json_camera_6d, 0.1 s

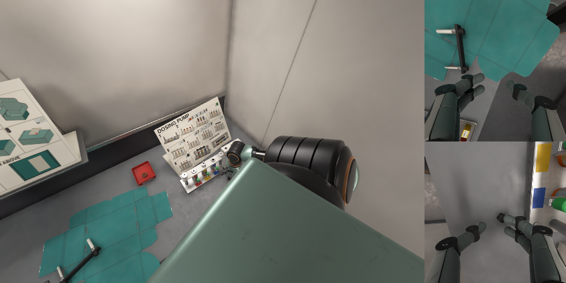R 103 193 847, 0 64 77, -55 -64 53, 30, tips 0 -24 145, 12 22 146, -12 23 146. L -462 485 450, 0 64 77, 77 49 -41, 37, tips 0 28 146, 12 -26 147, -12 -26 146. Base. Head -50 50. Camera 816, 0 -64 -77
{"right": {"position": [0.103, 0.193, 0.847], "rotation": [-0.836, 0.421, -0.352, -0.549, -0.643, 0.534], "gripper": 0.030, "thumb": [0.000, -0.024, 0.145], "index": [0.012, 0.022, 0.146], "middle": [-0.012, 0.023, 0.146]}, "left": {"position": [-0.462, 0.485, 0.450], "rotation": [0.641, -0.587, 0.493, 0.767, 0.494, -0.409], "gripper": 0.037, "thumb": [0.000, 0.028, 0.146], "index": [0.012, -0.026, 0.147], "middle": [-0.012, -0.026, 0.146]}, "base": [0.000, 0.000, 0.000], "head": [-0.874, 0.872]}

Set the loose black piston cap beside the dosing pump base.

{"right": {"position": [0.099, 0.190, 0.851], "rotation": [-0.971, 0.183, -0.153, -0.239, -0.746, 0.622], "gripper": 0.030, "thumb": [0.000, -0.023, 0.145], "index": [0.012, 0.022, 0.147], "middle": [-0.012, 0.023, 0.146]}, "left": {"position": [-0.462, 0.485, 0.450], "rotation": [0.641, -0.588, 0.492, 0.767, 0.494, -0.409], "gripper": 0.037, "thumb": [0.000, 0.028, 0.146], "index": [0.012, -0.026, 0.147], "middle": [-0.012, -0.026, 0.146]}, "base": [0.000, 0.000, 0.000], "head": [-0.873, 0.872]}
